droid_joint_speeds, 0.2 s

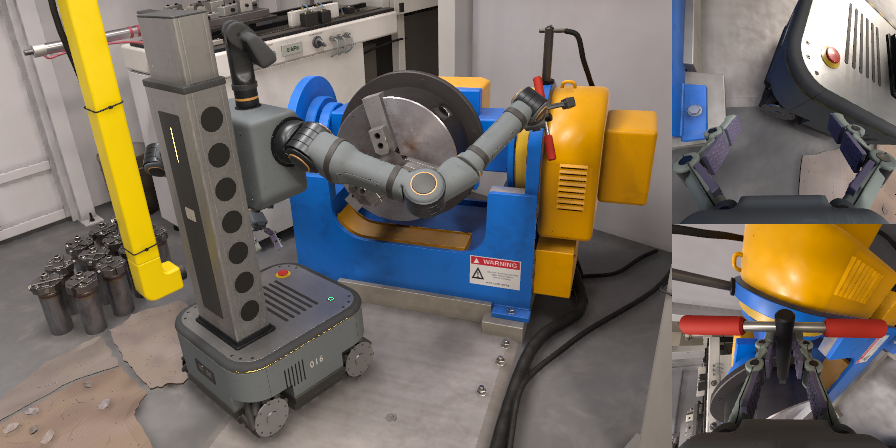R joints 32 66 80 99 -64 -140, 624 -446 729, 80 40 -45, -27 -43 -86, 21. L joints -43 58 102 105 -64 98, 209 280 256, -10 -75 -65, -87 -24 42, 106. Torso joints 232. Camera -794 -1306 1267, 57 69 -45, 74 -67 -8

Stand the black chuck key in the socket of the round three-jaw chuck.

[0.43, -0.32, 0.11, -0.24, -0.15, -0.39, 1.00, 0.00, 0.00, 0.00, 0.00, 0.00, 0.00, 0.00, 0.000]
